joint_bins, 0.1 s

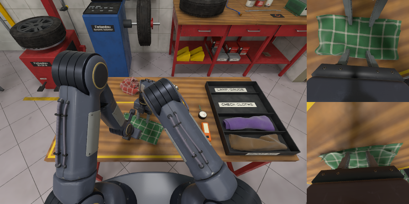R joints -40 80 -35 65 34 66 31, 490 64 21, -29 13 -95, -40 -91 0, 49. L joints -27 51 -21 129 -5 -14 -6, 401 104 21, 33 -15 -93, -40 -92 1, 50. Torso joints 569. Base. Head 0 52. Camera 49 1 756, 61 0 -79, 0 -100 0

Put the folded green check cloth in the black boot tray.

128 129 128 128 128 128 128 114 128 129 128 128 128 127 128 116 128 128 128 128 128 128
